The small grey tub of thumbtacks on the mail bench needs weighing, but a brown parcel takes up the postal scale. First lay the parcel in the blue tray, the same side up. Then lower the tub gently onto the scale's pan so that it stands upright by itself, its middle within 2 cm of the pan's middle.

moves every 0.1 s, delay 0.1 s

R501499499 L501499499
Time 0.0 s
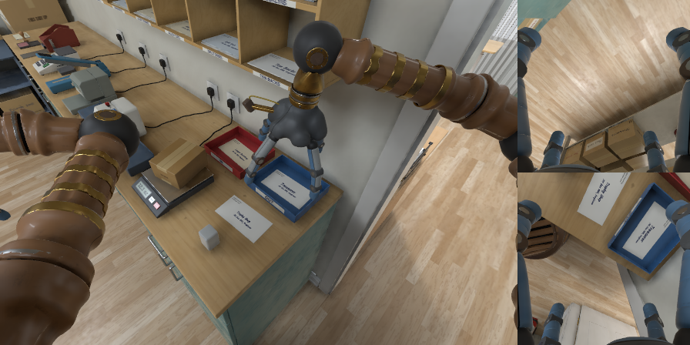C546 R521612364490599506584505554195t500390679i609500679m500609679r391500679e625568332 L338624311499600506578504438195t500610679i610500679m500390679r390500679e427582351

Lt500502499i502500499m500498499r498500499
Lt500510494i510500495m500490495r490500495
Lt500519488i520500489m500480489r480500489
Lt500523483i525500485m500475485r475500485
Lt500518486i520500487m500480487r480500487
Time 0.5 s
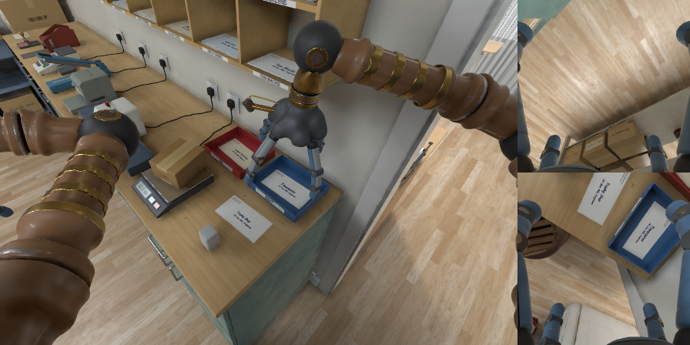C546 R521612364490599506584505554195t500390679i609500679m500609679r391500679e625568332 L338624311500600506578504438195t500623671i622500673m500378673r378500673e427582351

Lt500511491
Lt500503496
hold
hold
R501498498 L501497499
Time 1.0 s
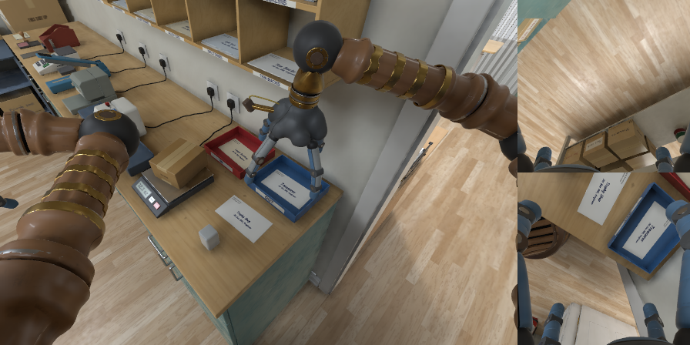C546 R521612364490599506584505554195t500390679i609500679m500609679r391500679e625568332 L338624311500600506578504438195t500637659i638500662m500362662r362500662e427582351

R501493498e499495500 L501492499e502494500
R501486499e499488500 L501486498e502487500
R501480499e499482501 L500480498e502482500
R501476498e499479501 L501476498e502479500
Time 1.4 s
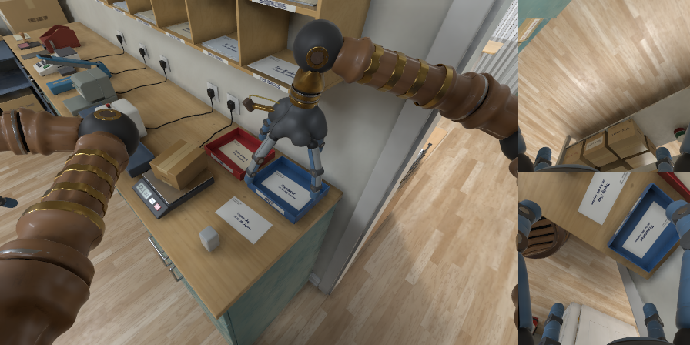C546 R521611364490599506584505554195t500390679i609500679m500609679r391500679e625568332 L338624311500600506578504438195t500636659i638500662m500362662r362500662e427582351

R501473498e499477501 L501472499e502477500
R501474499e499478501 L501474499e502478500
R500476499e499478501 L501476499e502478500
R500476499e499478501 L501476499e502478500
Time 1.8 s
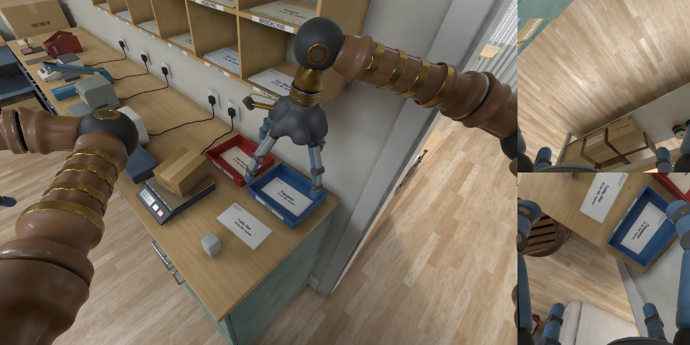C546 R521610364490599506584505554195t500390679i609500679m500609679r391500679e625568332 L338623311500600506578504438195t500636659i638500662m500362662r362500662e427581351

R501478499e499479501 L501477499e503479500
R501478499e499480500 L501478498e503479500
R501477499e499480500 L501477498e502479500
R501478499e499480500 L501477499e502480500
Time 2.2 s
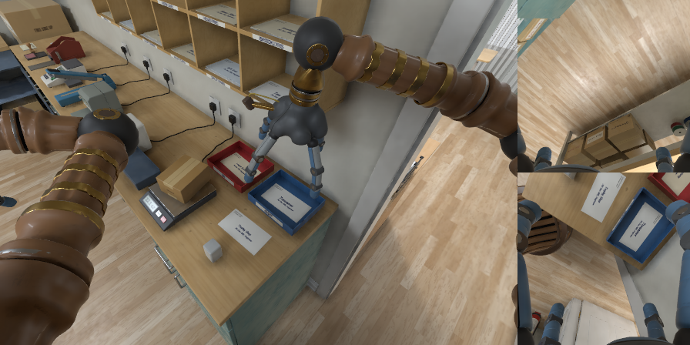C546 R521610364490599506584505554195t500390679i609500679m500609679r391500679e625568332 L338623311500600506578504438195t500636659i638500662m500362662r362500662e427581351

R501479498e499481500 L500479499e503481500
R501479498e499480500 L500479499e503480500
R501480499e500481500 L501480499e503481500
R501486499e500485500 L501485498e504485500
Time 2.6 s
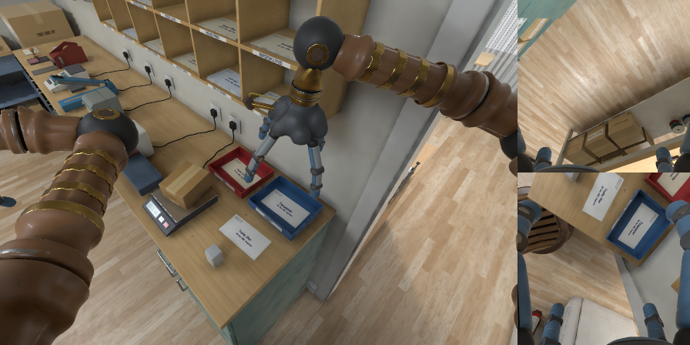C546 R521610364490599506584505554195t500390679i609500679m500609679r391500679e625568332 L338623311500600506578504438195t500636659i638500662m500362662r362500662e427581351

R501493498 L501492498
hold
R501499499
hold
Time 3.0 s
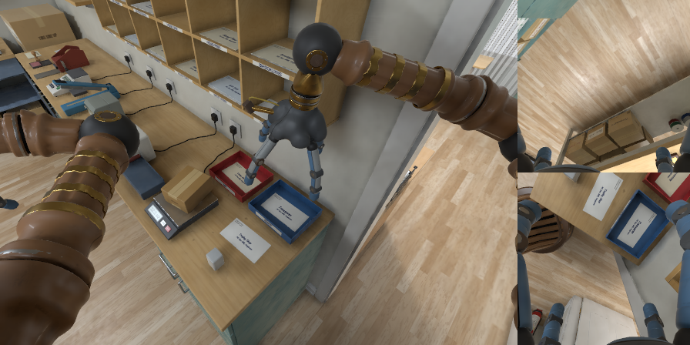C546 R521612364490599506584505554195t500390679i609500679m500609679r391500679e625569332 L338625311500600506578504438195t500636659i638500662m500362662r362500662e427583351

hold
R502499496 L501498499500499501500
R510499488 L501498504500492503500e517486504
R519499480 L502498509499484505500e530473506
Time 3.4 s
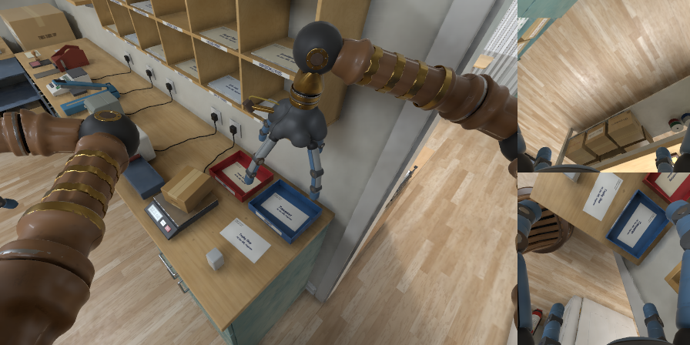C546 R521612364490599506584505554195t500390679i609500679m500609679r391500679e625569332 L338624311499600506578504438195t500636659i638500662m500362662r362500662e428582351

R527499474e526497481 L504497512498480506500e535478505
R530499470e533484475 L504497513498478507500e534496503
R529499469e531488474 L503498515500476509500
R527498471e528497475 L502499518501475510500
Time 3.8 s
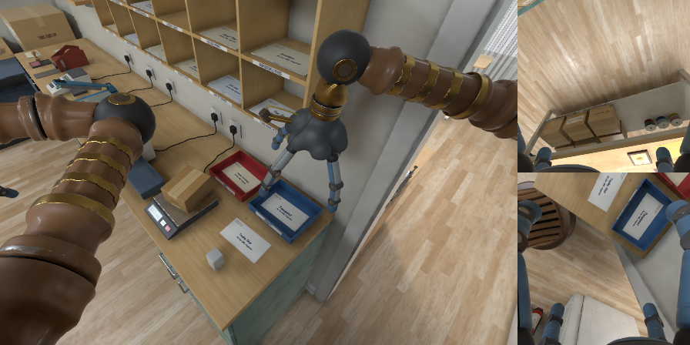C546 R531612353490599507584505554195t500390679i609500679m500609679r391500679e636566323 L338624316490599502592510463195t500636659i638500662m500362662r362500662e439574353

R523499475 L502501520502474509500
R520499478 L503503521503474509500
R517499481 L503504522505474510500
R514499484 L503505523507475510500
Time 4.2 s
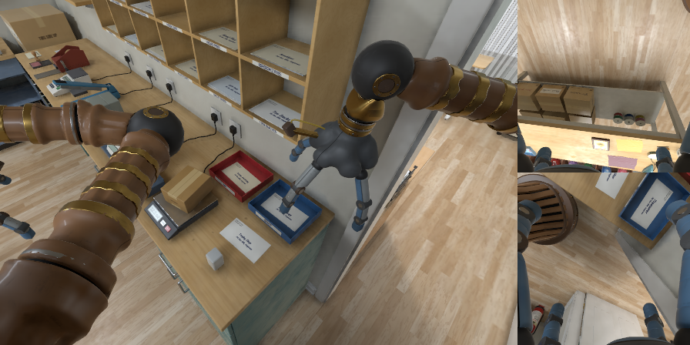C546 R542612342490599507584505554195t500390679i609500679m500609679r391500679e647566313 L339625325476597497597524503195t500636659i638500662m500362662r362500662e453582352

R508499490 L504507524509476510500e528529491
L503509526511477511500e529531489
R499499499500500500500 L502511528512477511500e530523489
L502513529513478511500
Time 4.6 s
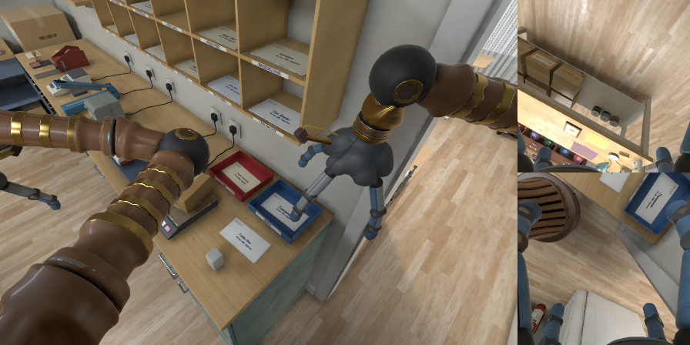C546 R546612338490599507584505554195t500390679i609500679m500609679r391500679e650566309 L340628337462592498583535542195t500636659i638500662m500362662r362500662e465593348

L502514530515480511500
L502515532517481511500
L501517533519482511500
L501519535520484512500e525525481
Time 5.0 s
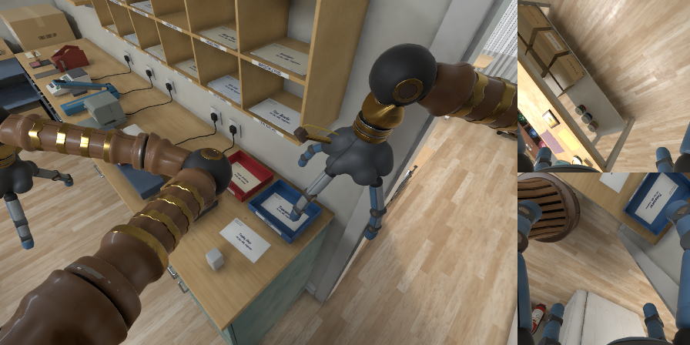C546 R545612338490599507584505554195t500390679i609500679m500609679r391500679e650566309 L340634353446584503554532578195t500636659i638500662m500362662r362500662e479605341

L501520537521486512500
L501520538523488512500
L500521540524491512500
L501521541525494512500
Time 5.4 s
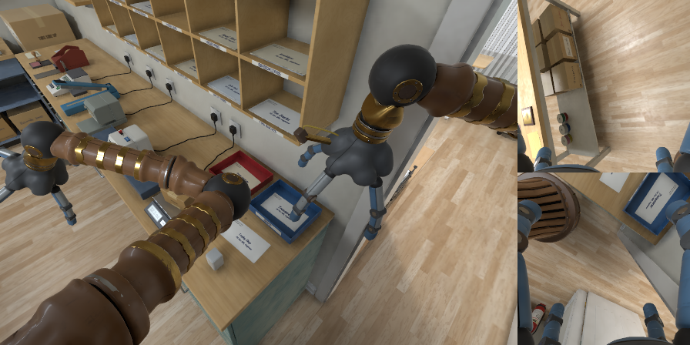C546 R545612338490599507584505554195t500390679i609500679m500609679r391500679e650566309 L340642368432572513533514593195t500636659i638500662m500362662r362500662e486614334

L503521542526497512500e513533474
L506520544526501512500e510534473
L509519545526505511500e503540469
L513518546525509510500e495547464
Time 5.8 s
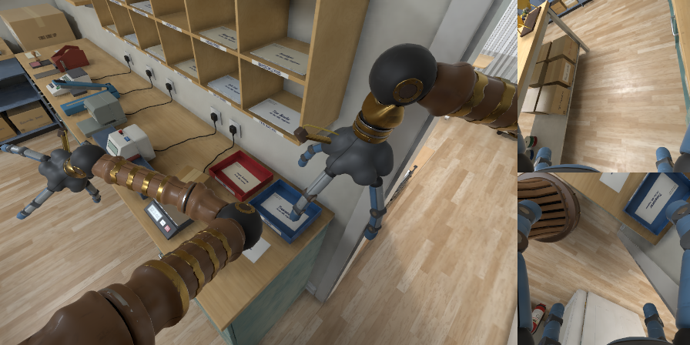C546 R545611338490599507584505554195t500390679i609500679m500609679r391500679e650566309 L342649389420550533527482595195t500636659i638500662m500362662r362500662e492627323

L518516543522512509500e486553459
L521514539519515508500e477557455
L524512535514517506500e468555454
L525510530509519504500e462551455
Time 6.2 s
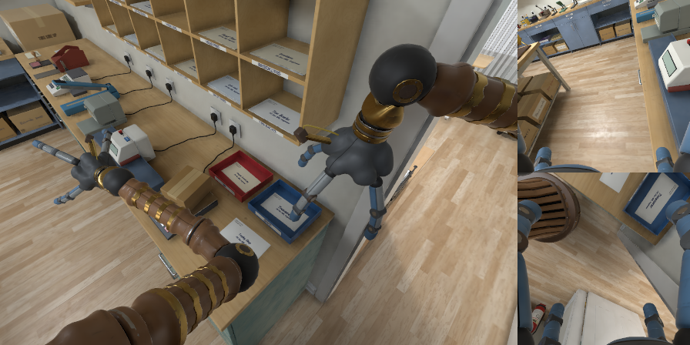C546 R545612338490599507584505554195t500390679i609500679m500609679r391500679e650566309 L350655410422525558544456578195t500636659i638500662m500362662r362500662e488647307

L527509528507520503500e456545458
L531509526505520501500e451540459
L535509524502522500500e448533462
L540510522499524500500e448527467
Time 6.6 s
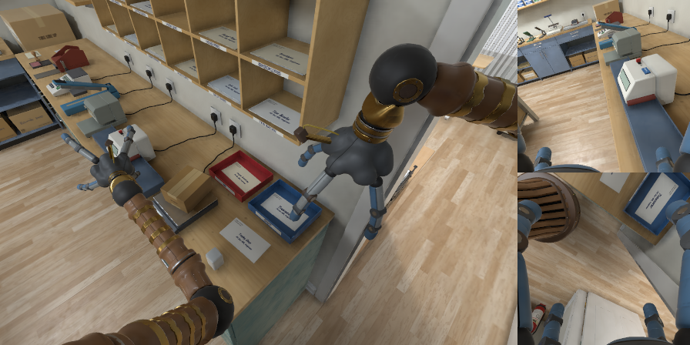C546 R545612338490599507584505554195t500390679i609500679m500609679r391500679e650566309 L364659424440514578564450558195t500636659i638500662m500362662r362500662e472665290

L546511518496527499500e453520474
L551512512493529497500
L553510506491529496500
L552508499489528496500
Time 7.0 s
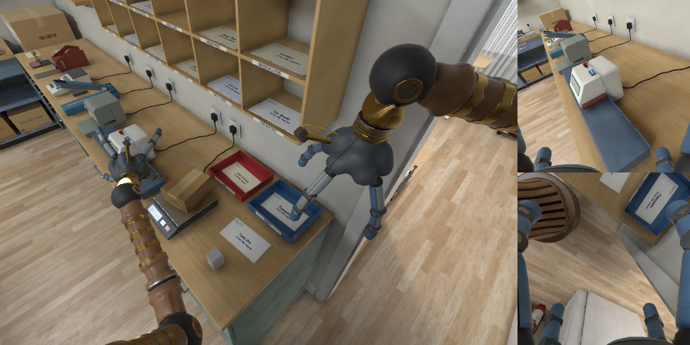C546 R545612338490599507584505554195t500390679i609500679m500609679r391500679e651566309 L385664433472521594579450534195t500636659i638500662m500362662r362500662e455674279

L549505492487527495500
L545504487486525495500r498501498
L540502483486523495500r497501498
L534501481487520495500
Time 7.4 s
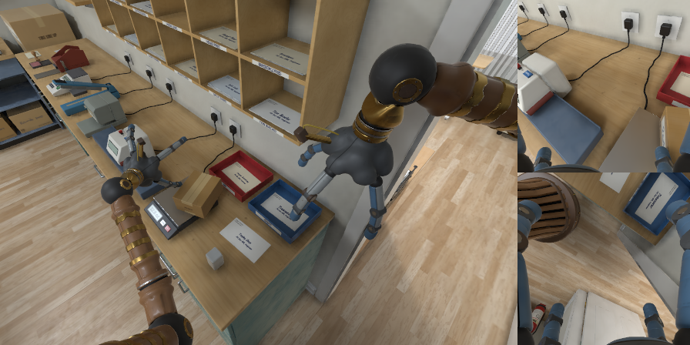C546 R545612338490599507584505554195t500390679i609500679m500609679r391500679e650566309 L408668431510539592585448513195t500636659i638500662m500362662r363499663e451674280

L526499480488517496500
L521498480489514497500
L519497480489513497500r501500500
L515497483491511497500
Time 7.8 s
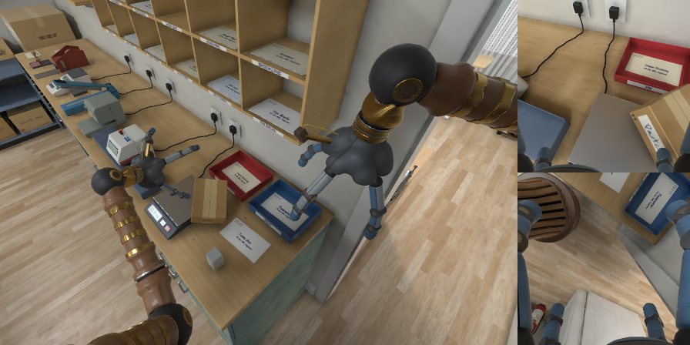C546 R545612338490599507584505554195t500390679i609500679m500609679r391500679e650566309 L422669422533552578583445501195t500636659i638500662m500362662r361500661e450672285

L507498491495507498500
L501498497
hold
hold
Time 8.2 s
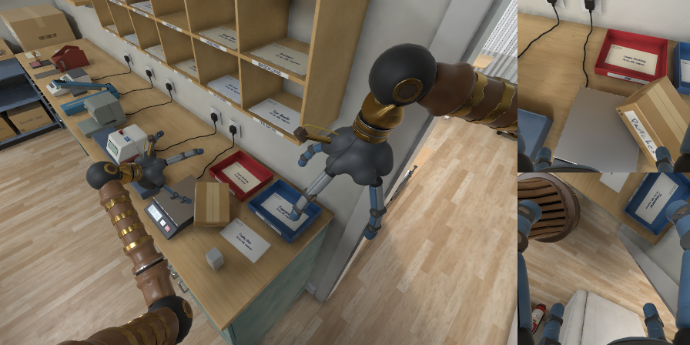C546 R545612338490599507584505554195t500390679i609500679m500609679r391500679e650566309 L427669418543557570581442498195t500636659i638500662m500362662r363500662e449670289

hold
hold
R499499498 L499499498
R499499497 L498499498
hold
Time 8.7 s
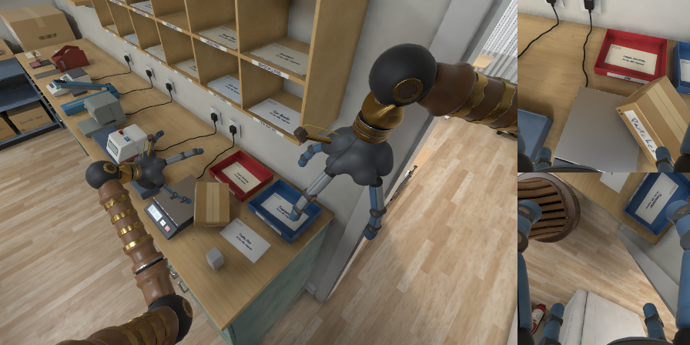C546 R545612338490599507584505554195t500390679i609500679m500609679r391500679e650566309 L427668418543558570582442498195t500636659i638500662m500362662r363500662e449670289

hold
R499499499
L500499498
L508496490501496502500
L517492479503492503500
L525489472505489504500
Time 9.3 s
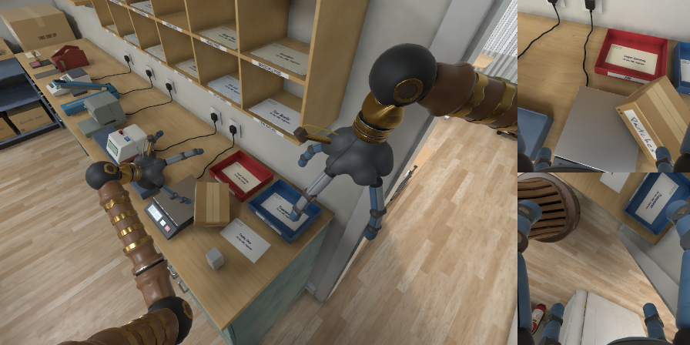C546 R545611338490599507584505554195t500390679i609500679m500609679r391500679e651566309 L428668416541558571582443499195t500636659i638500662m500362662r363500662e450671286

L530489468506486504500
L532492469506486505500
L532496471506486505500
L533501475507486504500
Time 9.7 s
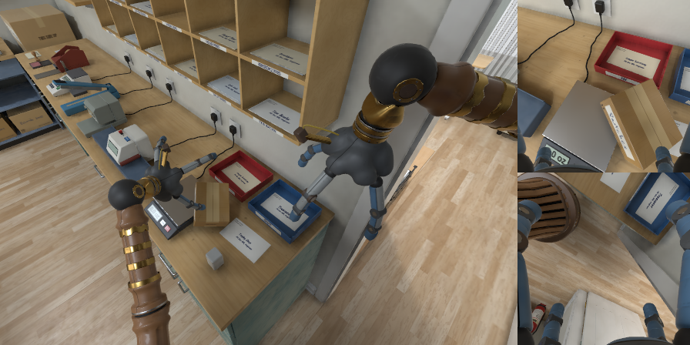C546 R545611338490599507584505554195t500390679i609500679m500609679r391500679e650566309 L439664404522555581585449512195t500636659i638500662m500362662r363500662e446679260

L533504477507486504500
L532507479507486505500
L532510482507486505500
L530513485507487504500
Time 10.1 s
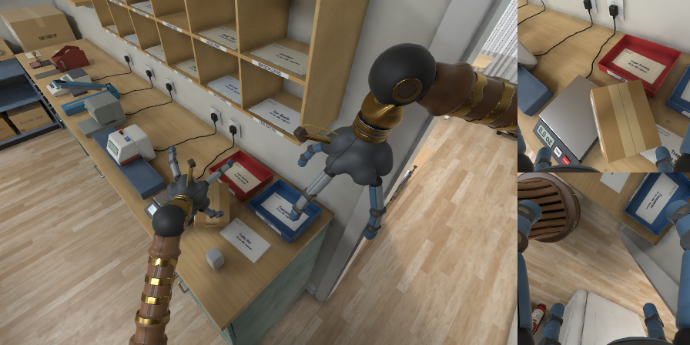C546 R545611338490599507584505554195t500390679i609500679m500609679r391500679e650566309 L455666393496546589584453528195t500636659i638500662m500362662r363500662e434681240

L526514488506489504500
L523514491505490504500
L519513494504492503500
L513510495503494502500
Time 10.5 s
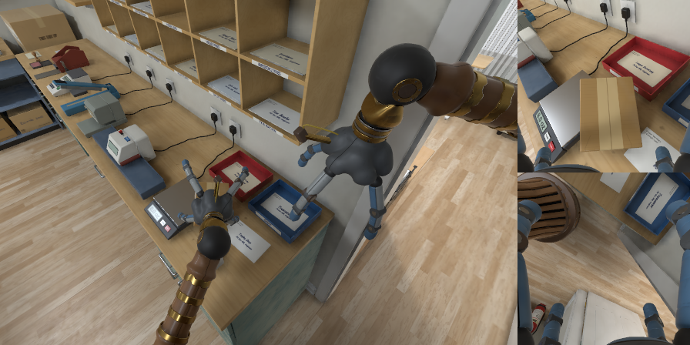C546 R545611338490599507584505554195t500390679i609500679m500609679r391500679e650566310 L465671389480538590581454537195t500636659i638500662m500362662r363500662e434681238

L505505497
hold
hold
hold
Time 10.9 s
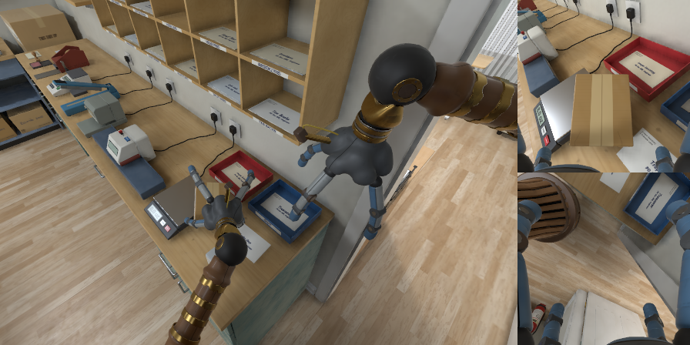C546 R545611338490599507584505554195t500390679i609500679m500609679r391500679e650566309 L468674388475535590580455540195t500636659i638500662m500362662r363500662e435681239

L494503511t500496504i495500502m500505502r505500502
L490506523500500499500t500490509i489500506m500511506r511500506
L488509528500501498500t500489510i487500507m500513507r513500508
L487511528t500491508i488500508m500512508r512500508
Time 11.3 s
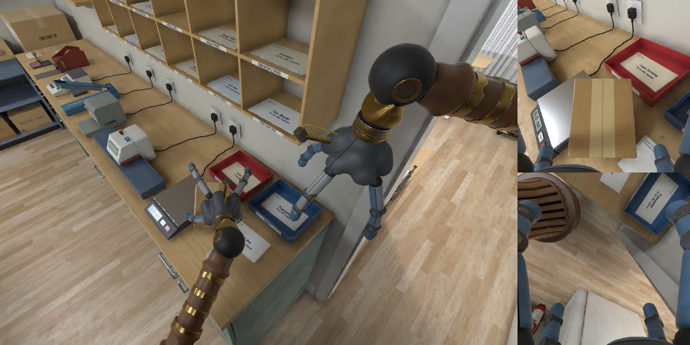C546 R545611338490599507584505554195t500390679i609500679m500609679r391500679e650566310 L466676395475535590579454540195t500630664i631500665m500369665r370500666e438681242

L488513523t500491507i490500507m500510507r512500508
L490514517t500490507i488500508m500512508r512500508
L493512511t500490506i487500508m500513508r512500507
L494510506t500491506i487500506m500513506r512500505
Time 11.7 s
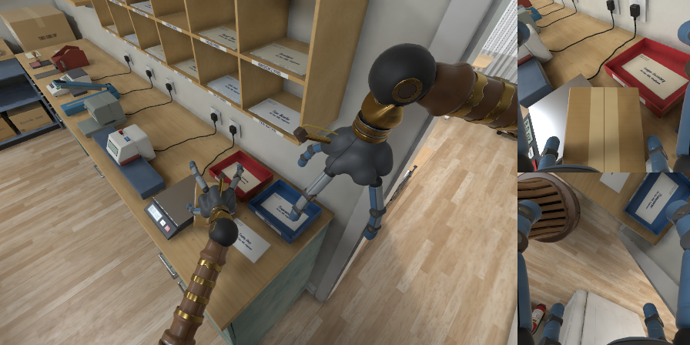C546 R545611338490599507584505554195t500390679i609500679m500609679r391500679e650566309 L462682405476536590579454539195t500618674i618500674m500382674r384500675e441681246

L496506502t500492504i488500503m500512503r512500502
Lt500492502i489500501m500511501r499500499
Lt500492501i489500500m500500501r495499499
Lt500494500i494500500
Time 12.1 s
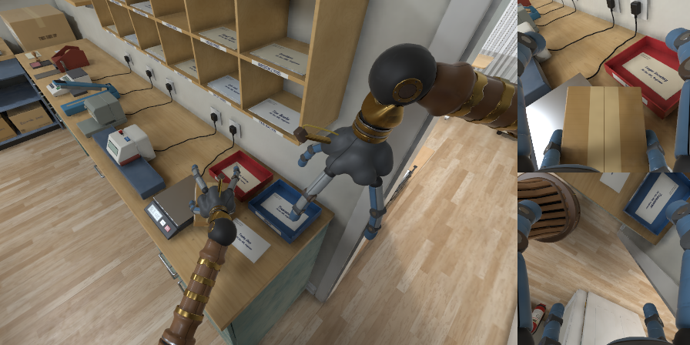C546 R545611338490599507584505554195t500390679i609500679m500609679r391500679e650566309 L461684406476536590579453539191t500606679i601500679m500395678r390501677e442681246

Lt500494500i495500500
Lt500491500i496500500r498499499
Lt500499501i497500501m500504501r503499501
Lt500500502i493500502m500509503r508499503
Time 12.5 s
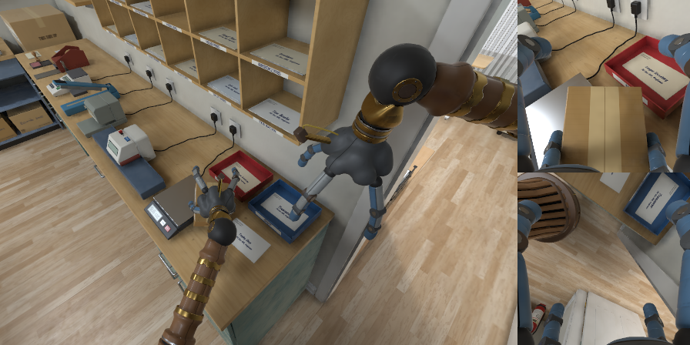C546 R545611338490599507584505554195t500390679i609500679m500609679r391500679e650566309 L461684406476536590579453539188t500598679i596500679m500391679r387501677e442681246

Lt500499502i488500502m499514504r514500505
Lt500496502m499513504
L499499500t500496501i492500501r511499504
Lm498509502
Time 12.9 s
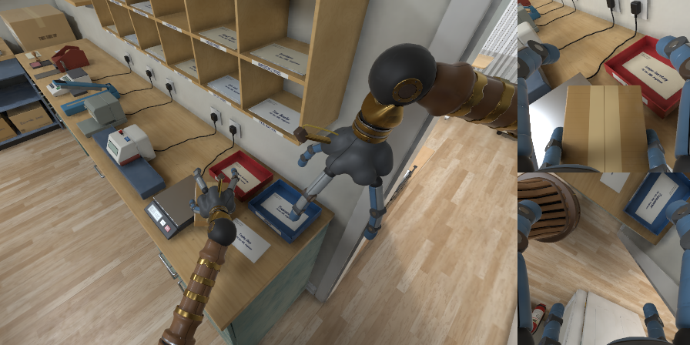C546 R545611338490599507584505554195t500390679i609500679m500609679r391500679e650566309 L461684406476536590579453539179t500597681i585500681m502398681r393503679e442681246

hold
hold
hold
hold
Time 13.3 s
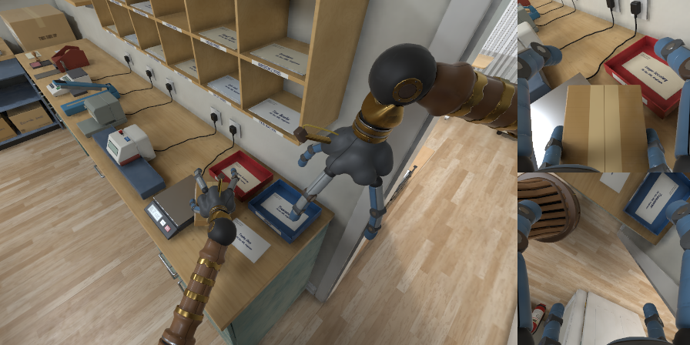C546 R545611338490599507584505554195t500390679i609500679m500609679r391500679e650566309 L461684406476536590579453539176t500596682i583500681m503400681r394504680e442681247

hold
hold
hold
L499499499500500500500
hold
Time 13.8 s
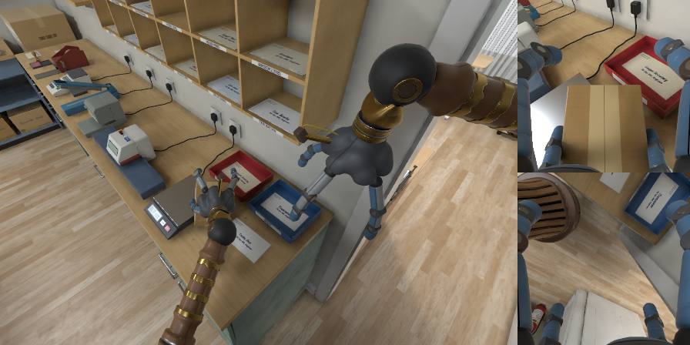C546 R545611338490599507584505554195t500390679i609500679m500609679r391500679e650566309 L461684406476536590579453539176t500596682i583500681m503400681r394504680e442681247

hold
hold
L498499500
L497495501498501498500
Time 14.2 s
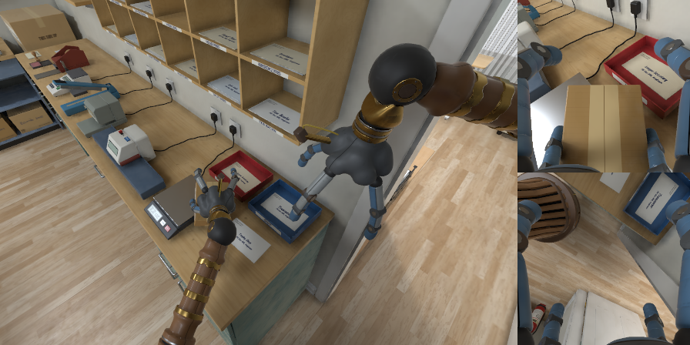C546 R545611338490599507584505554195t500390679i609500679m500609679r391500679e650566309 L461684406477536590579453539176t500596682i583500681m503400681r394504680e442681247

L497490502496501496500
L496485503494502495500
L495482504492502493500t500494499i494500499m497512500r512497502
L494483505490503492500
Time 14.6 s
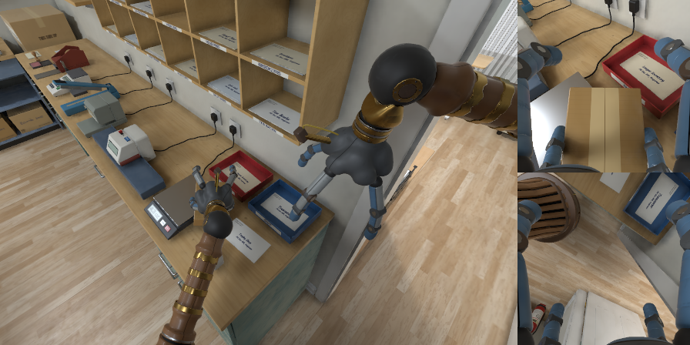C546 R545611338490599507584505554195t500390679i609500679m500609679r391500679e650566309 L460681407480542588577452541175t500596682i583500681m502401682r396502681e444681249

L494485506488504491500
L494487506488503490500t500495499i495500499m499509500r510498501
L495489505490503491500t500504498i517500499m500495498r500499497
L495491504491503493500e517493526
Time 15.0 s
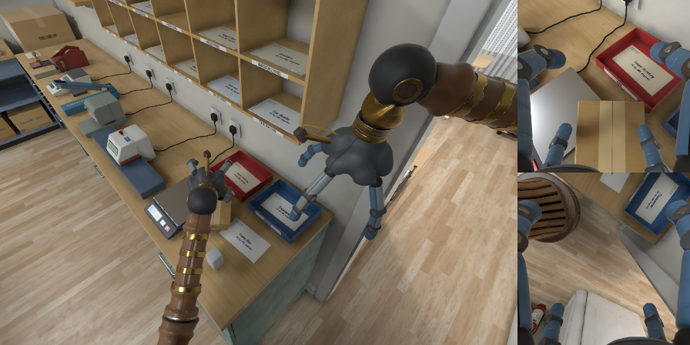C546 R545611338490599507584505554195t500390679i609500679m500609679r391500679e650566309 L458675410491558581573449545157t500589681i577500680m500413681r408500682e450679260

L495492503493502494500i516500499m500492498e516493523
L498495502496501496500
L498498500
hold
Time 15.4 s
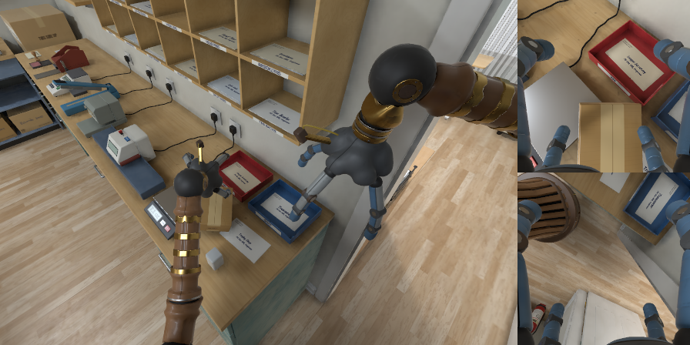C546 R545612338490599507584505554195t500390679i609500679m500609679r391500679e650566309 L457672411499567575570447548167t500594679i593500679m500407679r406500679e456677268

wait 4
L498500499
hold
hold
hold
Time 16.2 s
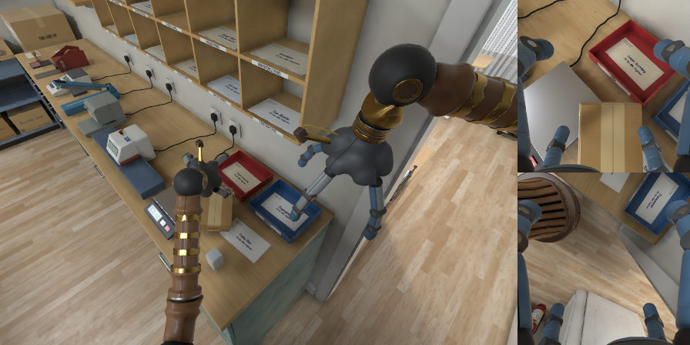C546 R545612338490599507584505554195t500390679i609500679m500609679r391500679e650566309 L457672411499567574570447548168t500594679i594500679m500406679r406500679e456677268

Lt500496502i494500501m500500501r506500501
hold
Li494500501m500499501r502500502
Lt500501501i494500501m500498500r506500501
Lt500502500i494500501m500497500r506500501
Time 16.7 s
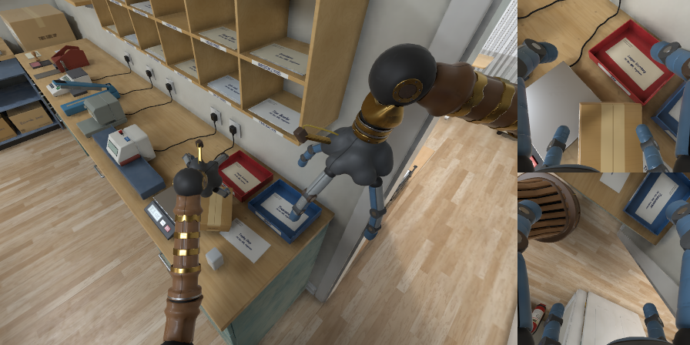C546 R545612338490599507584505554195t500390679i609500679m500609679r391500679e650566309 L457672411499567574570447548166t500590681i587500680m500405680r410500681e456677268

Lt500502500i494500501m500497500r506500501
Lt500503500i494500501r506500501
Lt500502500i496500500m500497500r506500501
Lt500502500m500497500r506500501
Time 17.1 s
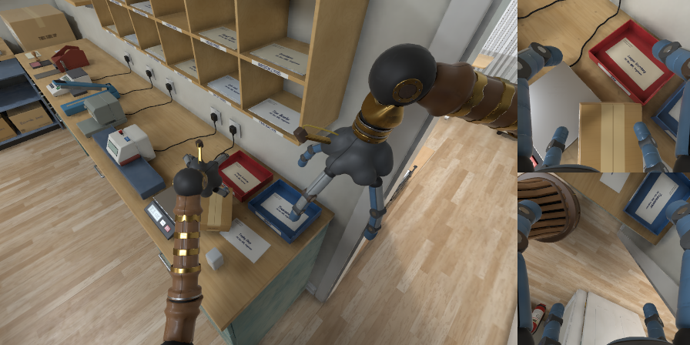C546 R545612338490599507584505554195t500390679i609500679m500609679r391500679e650566309 L457672411499567574570447548172t500593681i581500681m500402680r417500682e456677268

Lt500502500i498500500r506500501
Lt500502500i498500499m500497499r506500500
Lt500502500m500497499r506500500
L499500498500501501500t500502500r506500500
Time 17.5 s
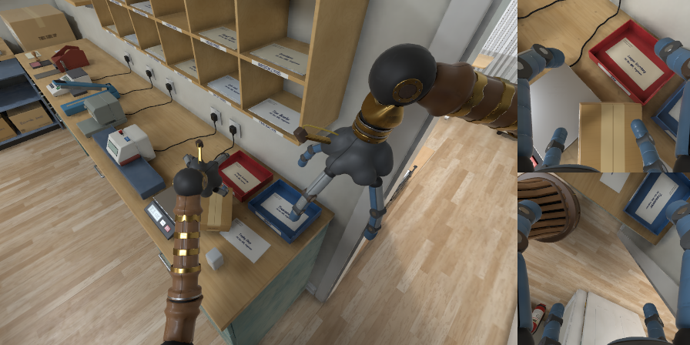C546 R545612338490599507584505554195t500390679i609500679m500609679r391500679e650566309 L457672411499567574570447548178t500596681i578500681m500399680r424500682e456677268

L501502494499503504500t500502500i498500500r506500500
L503504490498505508500t500502500i497500500m500499500r506500500
L504506487498507512500t500502500r506500500
L505508484498509514500t500502500r506500500
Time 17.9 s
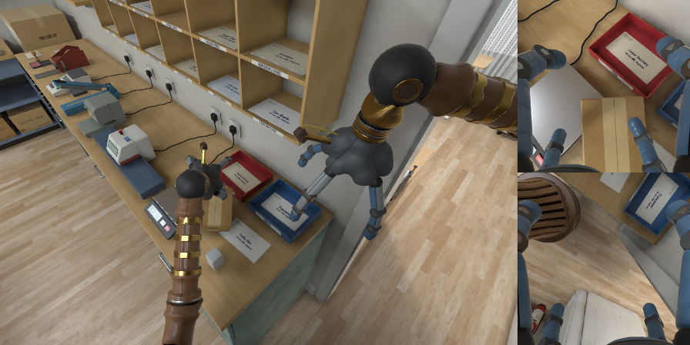C546 R545612338490599507584505554195t500390679i609500679m500609679r391500679e650566309 L458674409497568573577455545182t500598681i576500680m500396679r431500682e455677266

L505509483497509514500t500503499i499500499m500499500r506500499
L505508483497510515500r506500499
L505508483497510515500t500503499i499500499r506500499
L505509483496510515500t500501500i498500499m500499500r506500499
